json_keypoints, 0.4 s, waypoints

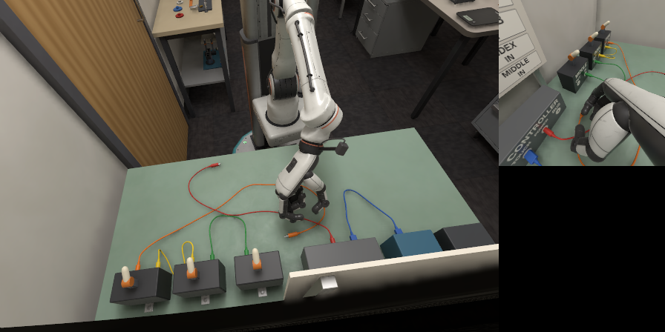R 657 -144 79, 54 21 -81, 5 -97 -22, 12, tips 24 43 155, 25 91 157, 9 62 105, -14 57 94, -30 55 85. Base. Camera 885 -325 748, -56 8 -82, 27 96 -9
{"arm": {"points": [591.5, -169.0, 176.4, 656.0, -128.1, 82.6, 657.6, -159.3, 75.5], "thumb": [24.2, 42.9, 154.9], "index": [24.7, 90.8, 156.8], "middle": [8.7, 61.6, 104.9], "ring": [-13.9, 57.3, 94.1], "little": [-30.0, 55.1, 84.8]}, "base": [0.0, 0.0, 0.000]}

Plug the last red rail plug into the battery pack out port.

{"arm": {"points": [503.1, -271.8, 170.7, 544.2, -212.7, 73.3, 560.0, -239.8, 68.7], "thumb": [24.2, 43.2, 154.9], "index": [24.6, 90.6, 156.7], "middle": [8.6, 61.7, 105.1], "ring": [-14.0, 57.2, 93.3], "little": [-29.7, 55.0, 84.8]}, "base": [0.0, 0.1, 0.000]}
